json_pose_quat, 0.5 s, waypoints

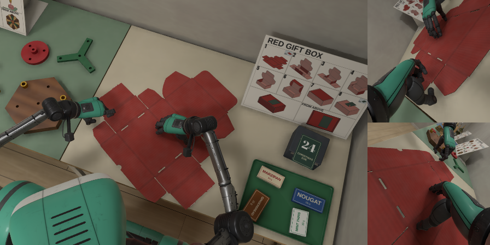R 524 -46 15, 2 3 -100, 4 100 3, 96, tips 16 -10 123, 21 106 124, 4 107 126, -13 107 122, -28 104 102. L 495 228 22, 16 -4 -99, -63 76 -13, 26, tips 16 -19 106, 17 -75 108, 6 -43 74, -10 -40 66, -22 -39 60. Base. Camera 91 -219 1226, 38 12 -92, 34 -94 2
{"right": {"position": [0.524, -0.046, 0.015], "rotation": [0.012, 0.020, 1.000, 0.013], "gripper": 0.096, "thumb": [0.016, -0.010, 0.123], "index": [0.021, 0.106, 0.124], "middle": [0.004, 0.107, 0.126], "ring": [-0.013, 0.107, 0.122], "little": [-0.028, 0.104, 0.102]}, "left": {"position": [0.495, 0.228, 0.022], "rotation": [0.067, -0.342, 0.936, -0.046], "gripper": 0.026, "thumb": [0.016, -0.019, 0.106], "index": [0.017, -0.075, 0.108], "middle": [0.006, -0.043, 0.074], "ring": [-0.010, -0.040, 0.066], "little": [-0.022, -0.039, 0.060]}, "base": [0.000, 0.000, 0.000]}

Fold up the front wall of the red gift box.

{"right": {"position": [0.523, -0.046, 0.011], "rotation": [0.008, 0.021, 1.000, 0.013], "thumb": [0.018, -0.007, 0.124], "middle": [0.003, 0.105, 0.126]}, "left": {"position": [0.494, 0.228, -0.001], "rotation": [0.066, -0.338, 0.938, -0.046], "thumb": [0.016, -0.018, 0.106], "index": [0.017, -0.075, 0.107], "ring": [-0.010, -0.040, 0.065], "little": [-0.021, -0.039, 0.060]}}
